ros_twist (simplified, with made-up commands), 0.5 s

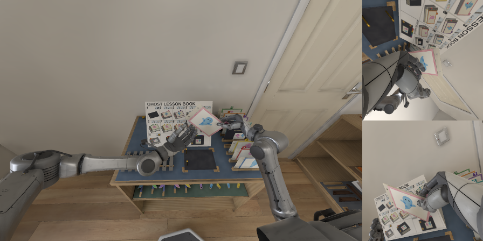R 541 -305 1055, 49 77 -40, 86 -49 11, 0, tips 17 43 133, 26 55 135, 6 53 135, -12 53 131. L 514 -129 1089, 31 -68 67, -35 57 74, 53, tips 13 -17 134, 25 -87 136, 6 -86 135, -11 -86 131. Base. Head -12 41. Camera 137 -18 1476, 73 -15 -66, -20 -98 0

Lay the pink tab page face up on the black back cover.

right_twist: {linear: {x: 0.000, y: 0.000, z: 0.000}, angular: {x: 0.00, y: 0.00, z: 0.00}}
right_gripper: {position: 0.000}
right_thumb: {thumb_x: 0.000, thumb_y: 0.000, thumb_z: 0.000}
right_index: {index_x: 0.000, index_y: 0.000, index_z: 0.000}
right_middle: {middle_x: 0.000, middle_y: 0.000, middle_z: 0.000}
right_ring: {ring_x: 0.000, ring_y: 0.000, ring_z: 0.000}
left_twist: {linear: {x: 0.014, y: 0.010, z: -0.002}, angular: {x: 0.32, y: -0.55, z: 0.10}}
left_gripper: {position: 0.047}
left_thumb: {thumb_x: 0.001, thumb_y: 0.000, thumb_z: 0.002}
left_index: {index_x: 0.000, index_y: 0.009, index_z: -0.002}
left_middle: {middle_x: 0.000, middle_y: 0.008, middle_z: 0.000}
left_ring: {ring_x: 0.000, ring_y: 0.006, ring_z: 0.000}
cmd_vel: {linear: {x: 0.000, y: 0.000}, angular: {z: 0.000}}
head: {pan: 0.00, tilt: 0.00}
